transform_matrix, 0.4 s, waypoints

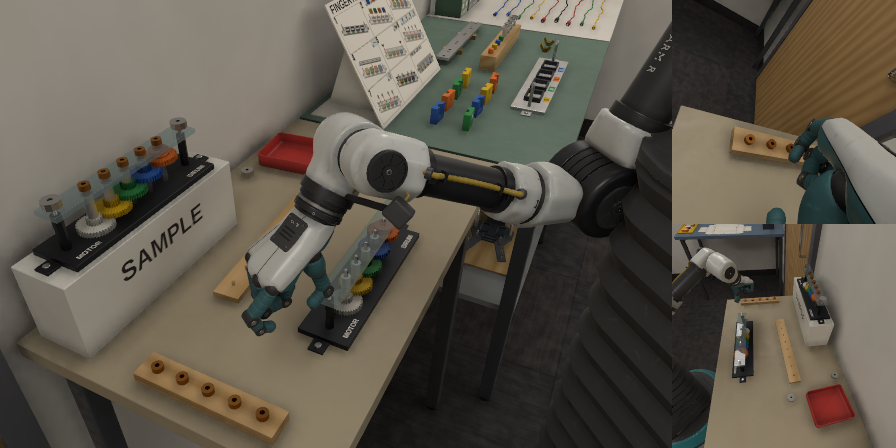R 516 -184 102, -1 0 -100, 92 38 0, 31, tips 16 15 107, 16 79 108, 7 44 74, -10 41 66, -21 39 60. Base. Camera 605 302 608, -23 -77 -59, -96 28 0
matrix: -0.382 0.924 -0.006 0.516 0.924 0.382 0.003 -0.184 0.006 -0.004 -1.000 0.102; gripper: 0.031; thumb: 0.016 0.015 0.107; index: 0.016 0.079 0.108; middle: 0.007 0.044 0.074; ring: -0.010 0.041 0.066; little: -0.021 0.039 0.060
base: 0.000 0.000 0.000

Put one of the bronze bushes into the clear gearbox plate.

matrix: -0.554 0.833 -0.009 0.572 0.833 0.554 0.001 -0.123 0.005 -0.007 -1.000 0.045; thumb: 0.016 0.015 0.108; index: 0.016 0.080 0.108; middle: 0.007 0.043 0.073; ring: -0.010 0.040 0.065; little: -0.022 0.039 0.060
